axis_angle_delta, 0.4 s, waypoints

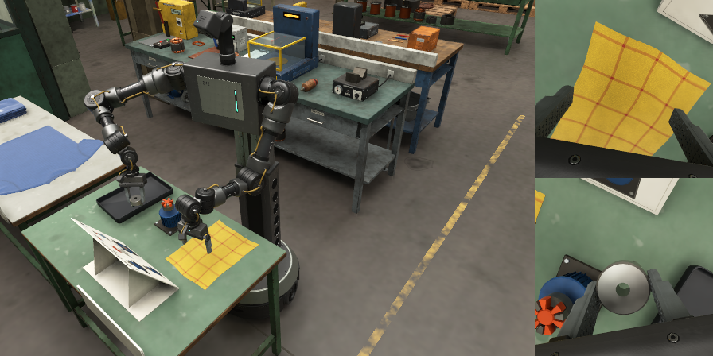R 454 -307 180, 23 11 -97, 43 -90 0, 53. L 552 95 152, 0 0 -100, 0 -100 0, 110. Base. Camera 1362 889 1289, -70 -39 -60, -46 89 -4

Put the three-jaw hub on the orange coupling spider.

right position: -6.3 8.4 1.7; rotation: 0.01 -0.01 1.00 7.5; gripper: 4.6
left position: 0.0 0.0 0.0
